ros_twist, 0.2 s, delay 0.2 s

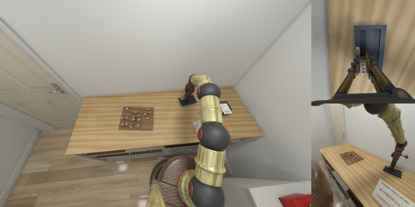R 807 72 894, 2 2 -100, -85 -53 -3, 19. Base. Camera 50 211 1833, 53 14 -84, 26 -96 0

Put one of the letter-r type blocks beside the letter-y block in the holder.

twist: {linear: {x: -0.003, y: -0.001, z: 0.004}, angular: {x: 0.00, y: 0.00, z: 0.00}}
gripper: {position: 0.013}
cmd_vel: {linear: {x: 0.000, y: 0.000}, angular: {z: 0.00}}
